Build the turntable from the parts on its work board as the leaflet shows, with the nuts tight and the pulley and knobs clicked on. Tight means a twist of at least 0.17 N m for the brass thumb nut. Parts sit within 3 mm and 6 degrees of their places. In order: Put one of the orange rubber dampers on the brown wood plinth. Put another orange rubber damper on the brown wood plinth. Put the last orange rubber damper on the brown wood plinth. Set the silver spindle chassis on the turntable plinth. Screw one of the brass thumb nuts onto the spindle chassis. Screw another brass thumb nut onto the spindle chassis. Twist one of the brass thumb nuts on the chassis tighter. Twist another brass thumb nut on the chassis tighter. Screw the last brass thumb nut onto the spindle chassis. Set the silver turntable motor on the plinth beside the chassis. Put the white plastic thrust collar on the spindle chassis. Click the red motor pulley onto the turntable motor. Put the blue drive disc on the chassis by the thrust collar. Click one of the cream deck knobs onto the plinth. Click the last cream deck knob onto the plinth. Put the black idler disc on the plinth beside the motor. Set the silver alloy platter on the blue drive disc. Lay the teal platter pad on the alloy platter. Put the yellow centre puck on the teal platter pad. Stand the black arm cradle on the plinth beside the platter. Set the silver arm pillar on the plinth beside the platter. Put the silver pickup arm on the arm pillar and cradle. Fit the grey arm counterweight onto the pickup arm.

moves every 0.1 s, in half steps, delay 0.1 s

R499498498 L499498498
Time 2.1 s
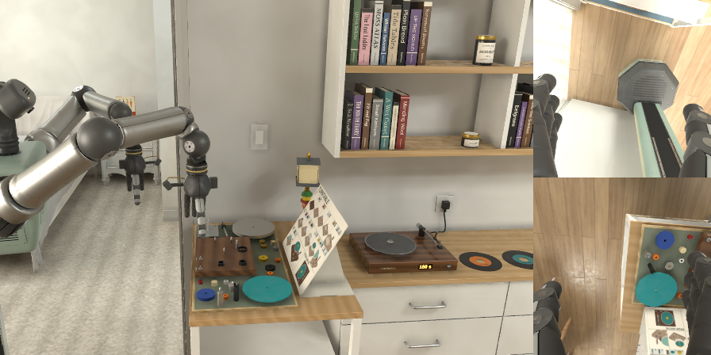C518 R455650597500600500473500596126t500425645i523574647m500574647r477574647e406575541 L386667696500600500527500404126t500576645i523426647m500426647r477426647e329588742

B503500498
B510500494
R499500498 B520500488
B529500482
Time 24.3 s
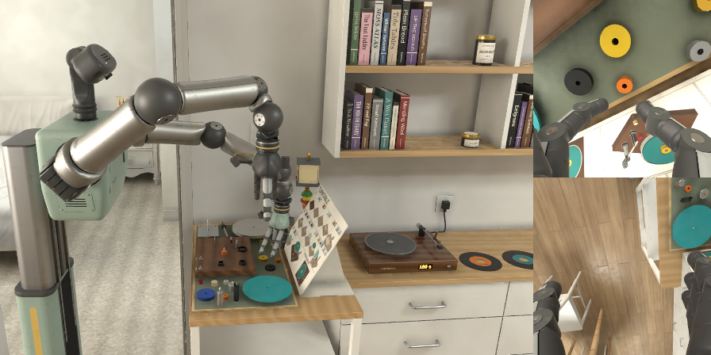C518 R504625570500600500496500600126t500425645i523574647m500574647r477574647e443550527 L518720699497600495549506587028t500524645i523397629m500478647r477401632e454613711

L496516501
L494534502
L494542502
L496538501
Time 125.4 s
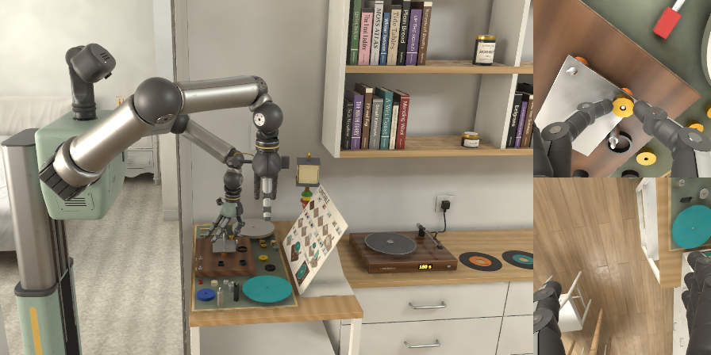C518 R504625570500600500496500600126t500425645i523574647m500574647r477574647e443550528 L470719723496600497579505561019t500520644i523401633m500483646r477403634e415610751

L497496500500584500500t500495499i500497498m500507498r500496497
L498498497502604499500t500490496i500501501m500514494r500501501e521488491
L499498496502606499500t500491497i500504503m500512496r500504503
L498496494500610500500i500507505r500507505
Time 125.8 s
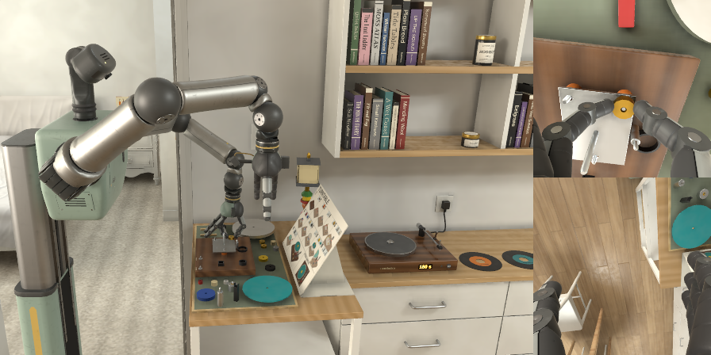C518 R504625571500600500496500600126t500425645i523574647m500574647r477574647e443550528 L470719724495600500600505504019t500521645i523402634m500484645r477402633e416609751

L498496494500608500500i500506505m500510497r500506505
L498498494500606500500i500507504r500507504
L495498494500608500500t500493498i500506504m500509497r500507504e509488495
L495498494500608500500i500506503m500508497e509484495
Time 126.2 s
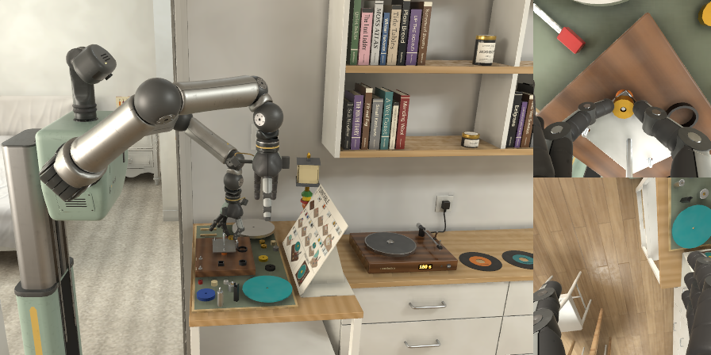C518 R504625570500600500496500600126t500425645i523574647m500574647r477574647e443550528 L471719724497600503572505431019t500521645i523411640m500484646r477411640e418607750

L496498495500608500500t500495499i500504502m500506498r500503502
L495498497500606500500t500498499i500499500m500502499r500499500
L493498498500592500500t500501500i500496498m500501500r500497498
L494498499500518500500m500499500
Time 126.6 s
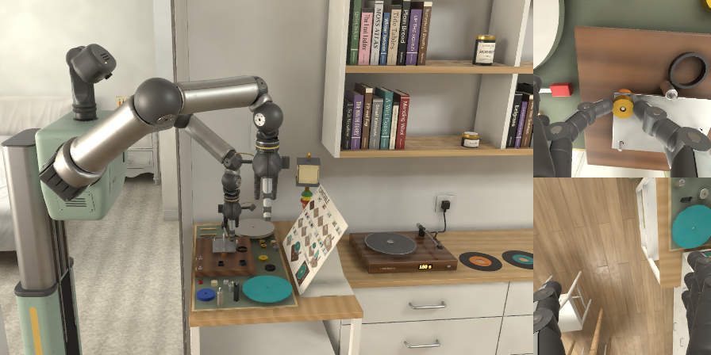C518 R504625570500600500496500600126t500425645i523574647m500574647r477574647e443550528 L471719723500600505501505400020t500521645i523413641m500483646r477413641e418604750

L496498501500440500500t500501500i500498498
L497498500500400500500t500501500i500498498
L499498498500392500500t500502500i500496497m500498500e511508494
L500498497500392500500m500498500
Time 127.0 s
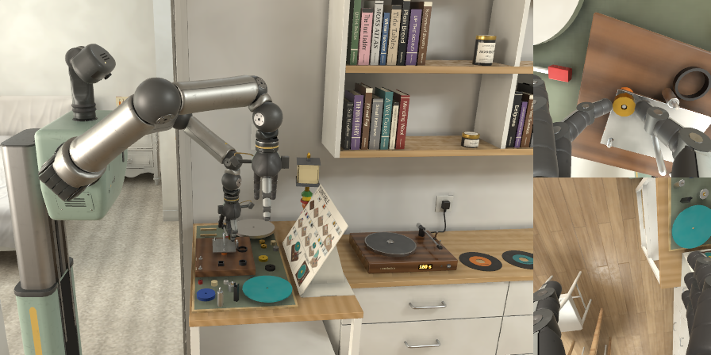C518 R504625570500600500496500600126t500425645i523574647m500574647r477574647e443550528 L471719724498600504543505410023t500523645i523415642m500482646r477412640e418605750

L500498497500394500500
L498498497500392500500m500498500r500496498
L496498498500394500500t500499500i500486490r500494496
L496498498500392500500i500488491m500498500r500491494e502506499
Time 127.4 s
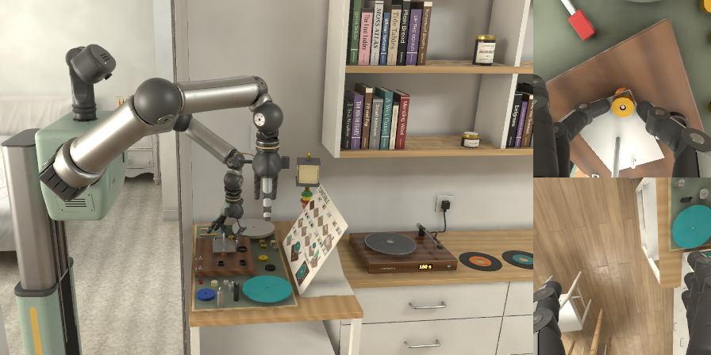C518 R504625570500600500496500600126t500425645i523574647m500574647r477574647e443550528 L471719723496600501595505468027t500524645i523415642m500480646r477409638e418608750

L496498498500394500500t500498500i500484488m500501500r500489491
L498498497500394500500t500499500m500501500r500492493
L498498497500400500500t500496499i500493494m500506499r500497497
L499496498500438500500t500499500i500495496m500500501r500497498
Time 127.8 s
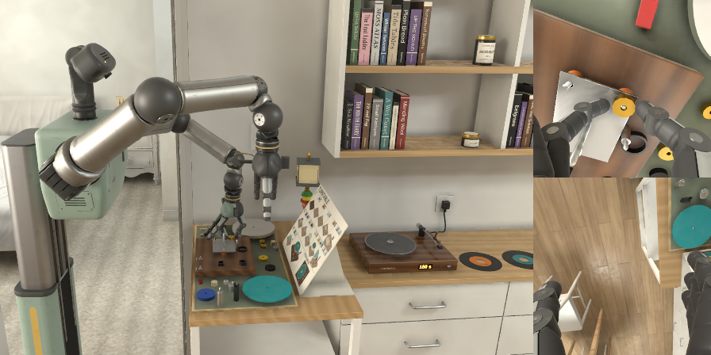C518 R504625570500600500496500600126t500425645i523574647m500574647r477574647e443550528 L470719723496600498589505546025t500523645i523401632m500480646r477400632e416609751

L499498498500478500500t500499500m500501500
Lt500495499i500498498m500505498r500498498
Lt500491497i500503503m500512495r500504503
L498498497500508500500t500490496i500506505m500514494r500506505
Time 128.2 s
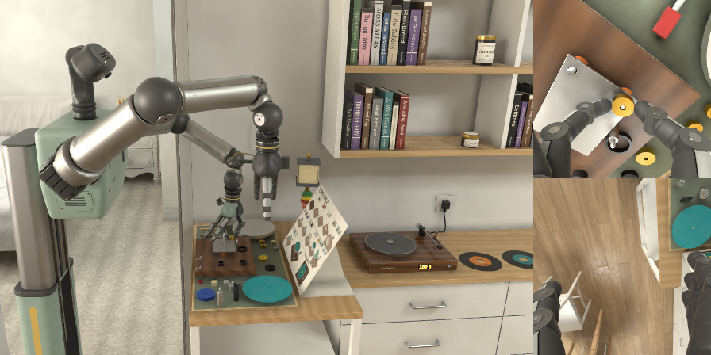C518 R504625570500600500496500600126t500425645i523574647m500574647r477574647e443550528 L471719723496600497579505561021t500521645i523398630m500482646r477399630e415610751

L496498498500548500500i500506505m500513495r500506505
L496496498500590500500t500490497i500506505m500513496r500506505
L498496497500608500500i500506505r500507505e517488492
L498498497502610499500t500492498i500504503m500509497r500504503
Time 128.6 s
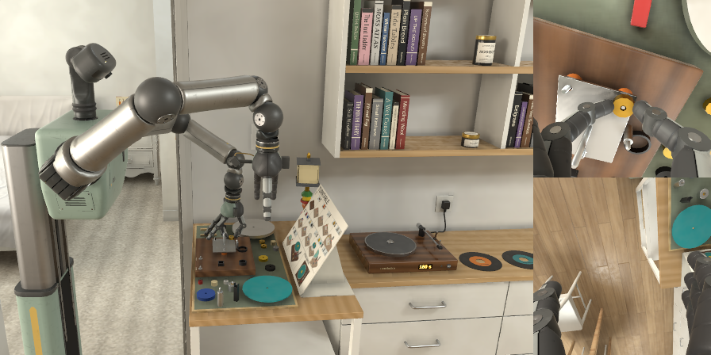C518 R504625570500600500496500600126t500425645i523574647m500574647r477574647e443550528 L470719723495600499598505521018t500520644i523405636m500484645r477406636e416610751

L498498497502610499500t500497499i500499499m500503499r500499499
L496496498500598500500t500501500i500496497m500500499r500496497
L497496500500520500500m500499500r500496497e507494497
L499498498500436500500t500501500m500499500
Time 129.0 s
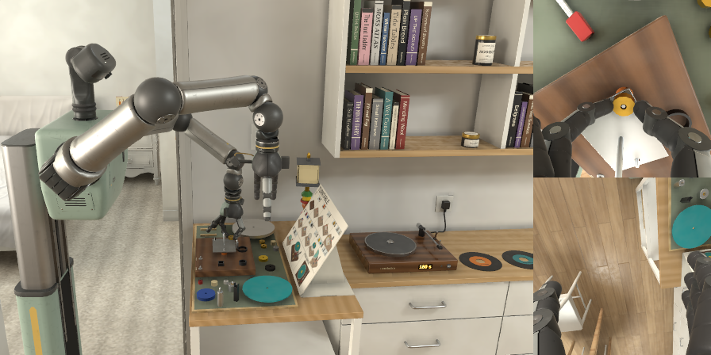C518 R504625570500600500496500600126t500425645i523574647m500574647r477574647e443550528 L470719723496600502588505453020t500521645i523405636m500483645r477406636e418608750

L499498498500396500500m500499500
L497498500500388500500t500499500i500494495m500500501r500492494
L497498500500388500500t500495499i500496496m500507499r500495496
L497498500500394500500t500490497i500500499m500513496r500502502e493508503
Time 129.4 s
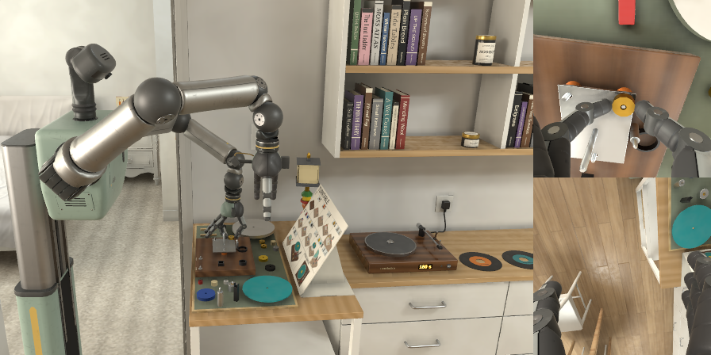C518 R504625570500600500496500600126t500425645i523574647m500574647r477574647e443550528 L470719723495600499597505526022t500522645i523401633m500482646r477402633e416609751

L499498498500436500500t500490497i500505504m500514495r500506505
L499496498500478500500t500489497i500506505r500506505
Lt500491497i500506505m500512496r500506504
Lt500492498i500507505m500510497r500505503
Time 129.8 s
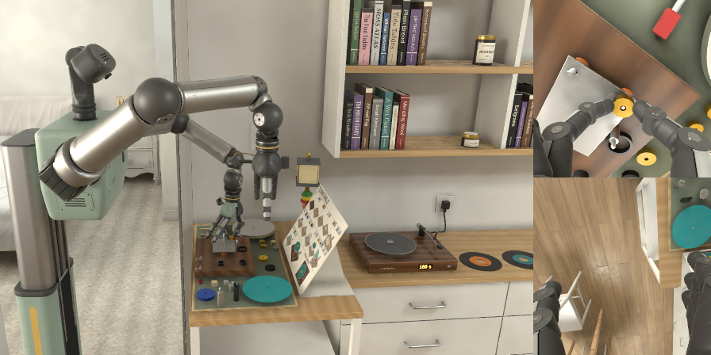C518 R504625570500600500496500600126t500425645i523574647m500574647r477574647e443550528 L470719723496600497579505561018t500520644i523405636m500484646r477406636e415610752

L498498497t500494498i500507504m500508497r500504503
L498500497t500495499i500506504m500507498r500506504
Lt500493498i500504502m500510497r500504502
L499500498500502500500t500486495i500503501m500521491r500499499
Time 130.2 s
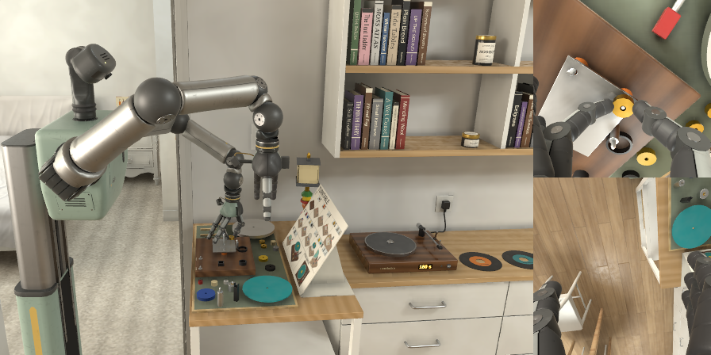C518 R504625570500600500496500600126t500425645i523574647m500574647r477574647e443550528 L470719723496600497579505561018t500520645i523413641m500484646r477412641e415610752

Lt500477490m500532483r500499499
Lt500476489i500504502m500534481r500503501
Lt500476489i500505503r500505503
Li500505503m500534481r500506503
L498500497i500504502r500506503
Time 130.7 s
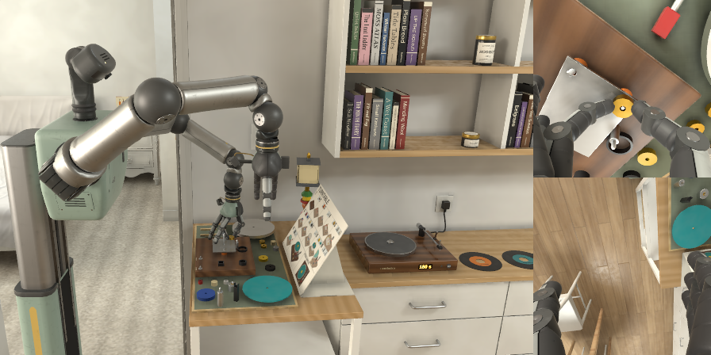C518 R504625570500600500496500600126t500425645i523574647m500574647r477574647e443550528 L470719723496600497580505560016t500519644i523418643m500485646r477415642e415610751

Li500503501r500504502
Lr500504501
L498500497500504500500
L498502497500532500500
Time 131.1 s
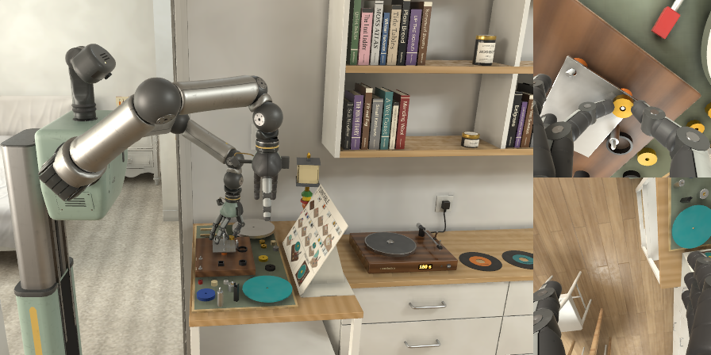C518 R504625570500600500496500600126t500425645i523574647m500574647r477574647e443550528 L470719723496600497580505560016t500519644i523422645m500485646r477422645e415610751

L499502496500562500500
L499502496502578499500
L498502497502582499500e517492492
L498502497500580500500
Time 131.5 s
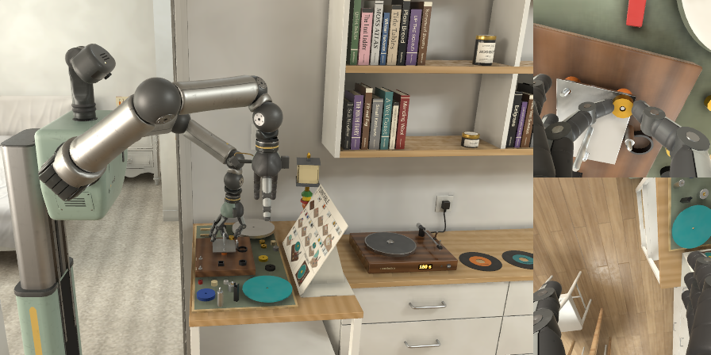C518 R504625570500600500496500600126t500425645i523574647m500574647r477574647e443550528 L471719724496600499598504519016t500519644i523422645m500484646r477423645e416610751

L498502497500574500500
L498502497500548500500
hold
hold
